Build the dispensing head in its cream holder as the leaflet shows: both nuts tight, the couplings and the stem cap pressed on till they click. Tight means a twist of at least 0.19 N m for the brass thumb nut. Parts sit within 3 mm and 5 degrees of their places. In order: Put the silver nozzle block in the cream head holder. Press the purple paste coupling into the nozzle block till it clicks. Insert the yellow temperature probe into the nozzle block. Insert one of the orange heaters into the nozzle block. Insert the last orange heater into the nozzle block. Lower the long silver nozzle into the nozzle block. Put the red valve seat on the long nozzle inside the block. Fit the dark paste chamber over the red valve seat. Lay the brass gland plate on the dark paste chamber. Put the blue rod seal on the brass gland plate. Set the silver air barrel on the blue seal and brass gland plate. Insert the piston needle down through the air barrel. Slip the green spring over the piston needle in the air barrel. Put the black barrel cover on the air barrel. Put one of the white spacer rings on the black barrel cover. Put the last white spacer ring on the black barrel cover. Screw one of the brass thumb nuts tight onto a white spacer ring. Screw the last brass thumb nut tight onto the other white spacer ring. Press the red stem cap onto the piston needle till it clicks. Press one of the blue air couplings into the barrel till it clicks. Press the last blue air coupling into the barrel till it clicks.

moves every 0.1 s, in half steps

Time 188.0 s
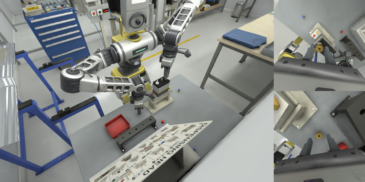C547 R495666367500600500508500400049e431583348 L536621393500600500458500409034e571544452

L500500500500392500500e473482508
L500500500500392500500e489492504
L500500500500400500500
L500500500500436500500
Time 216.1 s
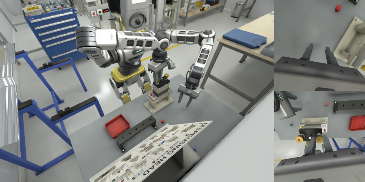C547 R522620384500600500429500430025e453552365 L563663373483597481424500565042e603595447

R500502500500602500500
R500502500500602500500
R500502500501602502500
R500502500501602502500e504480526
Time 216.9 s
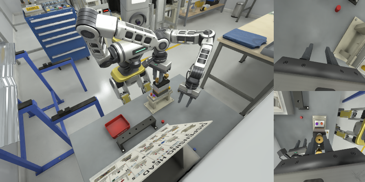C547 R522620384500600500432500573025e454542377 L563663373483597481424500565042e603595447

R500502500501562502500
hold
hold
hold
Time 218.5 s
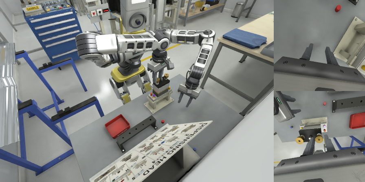C547 R522620384500600500431500427034e454556362 L563663373483597481424500565042e603595447

R500502500500392500500
R500500500500392500500
R500500500500392500500
R500500500500392500500e507528483
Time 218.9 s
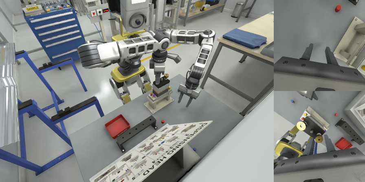C547 R522620383500600500504500400034e455562357 L563663373483597481424500565042e603595447

R500502500500392500500
R500500500500392500500
R500500500500392500500e508526485
R500500500500392500500
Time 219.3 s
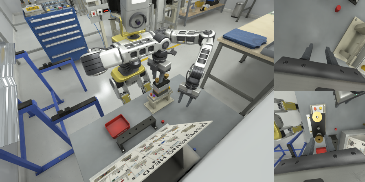C547 R522620383500600500568500426034e456568353 L563663373483597481424500565042e603595447

R500500500500392500500
R500502500500392500500e507526489
R500502500500392500500
R500500500500390500500
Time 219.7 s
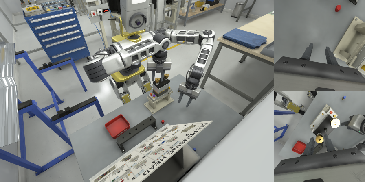C547 R522620384500600500600500507034e458574351 L563663373483597481424500565042e603595447

R500500500500390500500e510524491
R500500500500392500500
R501500502500392500500
R500500500500392500500e508524493
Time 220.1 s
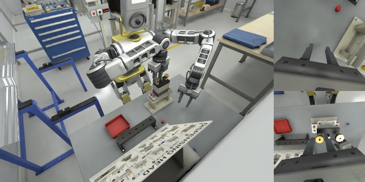C547 R522620384500600500571500570034e460580349 L563663373483597481424500565042e603595447

R500500500500392500500e504506499
R500500500500392500500e500500500
R500500500500392500500
R500502500500398500500e508514498
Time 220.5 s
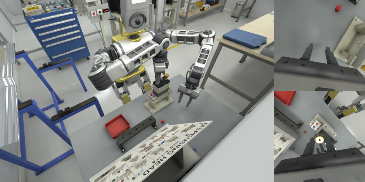C547 R522620383500600500490500600034e461582348 L563663373483597481424500565042e603595447

R500502500500436500500
R500500500500476500500
hold
hold
R500500500500500500466
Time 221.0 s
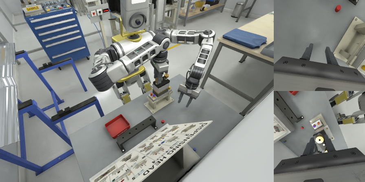C547 R522620383500600500471500596034e461583348 L563663373483597481424500565042e603595447

hold
R501500502
hold
R500500500500508500500
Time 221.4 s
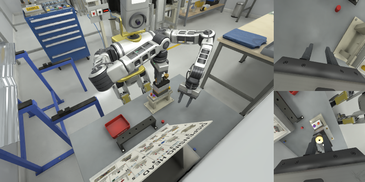C547 R522620384500600500471500596023e462583348 L563663373483597481424500565042e603595447

R500500500500546500500
R500500500500584500500
R500500500500604500500
R502500499501608502500e492472509
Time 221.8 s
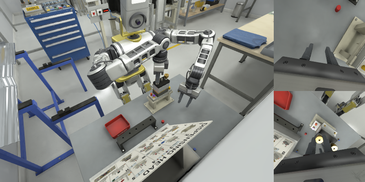C547 R522620384500600500512500599023e460580349 L563663373483597481424500565042e603595447

R502500499501610502500
R502500499500610500500
R500500500500608500500
R500500500500608500500e489470512
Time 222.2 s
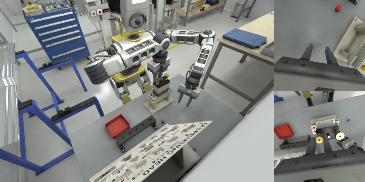C547 R522620384500600501580500560023e459575350 L563663373483597481424500565042e603595447

R500500500500608500500
R499500498500608500500
R499500498500608500500
R499500498501610502500e492468515
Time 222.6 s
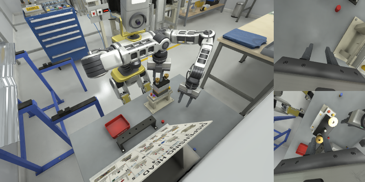C547 R522620384501600501597500475023e457569353 L563663373483597481424500565042e603595447

R499500498501610502500
R499500498499608503500
R499500498499608503500
R500500500501608502500e495466523
